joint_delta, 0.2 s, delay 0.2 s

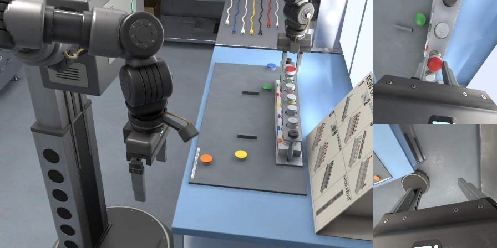R joints -18 125 19 117 -71 27 133, 394 -487 319, 0 0 -100, 0 -100 0, 110. L joints 102 35 -117 79 -72 13 52, 598 346 155, 0 0 -100, 99 14 0, 36. Torso joints 812. Base. Camera 651 -1112 915, -23 78 -58, 96 28 0

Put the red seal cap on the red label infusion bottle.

L493502500501506494500491 B500500500
